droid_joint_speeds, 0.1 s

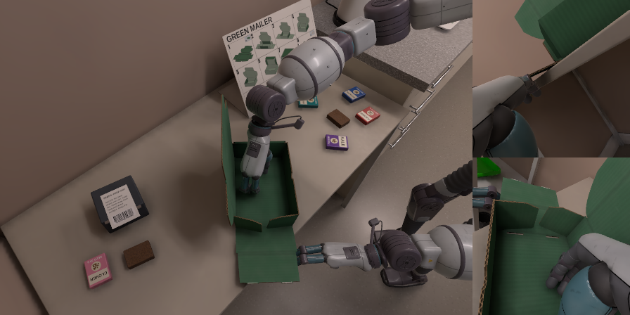R joints 73 16 -78 56 83 -55 -26, 796 25 829, -15 -9 -98, 49 86 -15, 47, tips 21 24 153, 30 91 155, 6 91 154. L joints 3 6 -2 94 -23 -17 30, 649 249 706, 56 6 -82, -82 -10 -57, 119, tips 21 45 130, 30 -159 131, 6 -160 132. Torso joints 554. Base. Camera 870 528 1628, 0 -59 -81, -100 0 0

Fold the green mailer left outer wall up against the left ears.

[0.00, -0.01, 0.00, -0.02, 0.01, 0.00, -0.01, 0.57, 0.000, 0.000, 0.000, 0.000, 0.000, 0.000, 0.000, 0.000, 0.000, 0.01, 0.04, -0.03, 0.06, 0.04, -0.08, -0.01, 0.00, 0.000, 0.000, 0.000, 0.000, 0.000, 0.000, 0.000, 0.000, 0.000, 0.000, 0.000, 0.000, 0.00]
